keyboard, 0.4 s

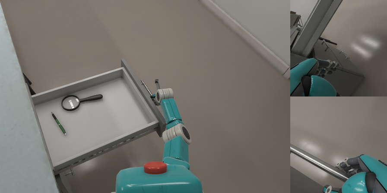R 101 890 672, -71 63 32, 70 60 38, 22, tips 10 15 82, 14 46 83, 3 46 83, -8 47 80, -18 48 72. L -73 917 144, 0 100 0, 46 0 -89, 63, tips 10 8 81, 14 -69 82, 3 -70 83, -8 -70 80, -19 -69 68. Camera 906, 7 79 61, 100 -8 0

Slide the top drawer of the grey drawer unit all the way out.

R> d9 r7 s3 z11 thumb 0 -5 0 index 0 6 0 middle 0 6 0 ring 0 5 0 little 0 6 0
